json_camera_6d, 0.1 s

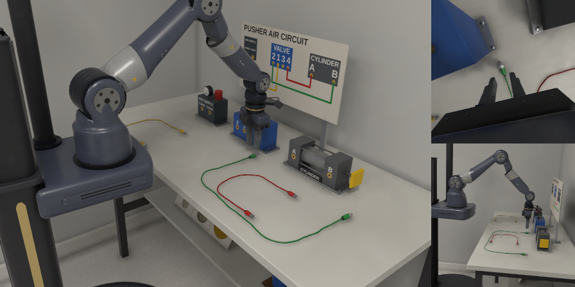R 129 -2 1423, -2 90 44, 53 38 -76, 31. Base. Camera 1460, 1 -90 -44
{"arm": {"position": [0.129, -0.002, 1.423], "rotation": [0.848, -0.223, 0.481, 0.530, 0.383, -0.757], "gripper": 0.031}, "base": [0.000, 0.000, 0.000]}

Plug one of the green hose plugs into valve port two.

{"arm": {"position": [0.129, 0.024, 1.435], "rotation": [0.837, -0.233, 0.495, 0.547, 0.376, -0.748], "gripper": 0.031}, "base": [0.000, 0.000, 0.000]}
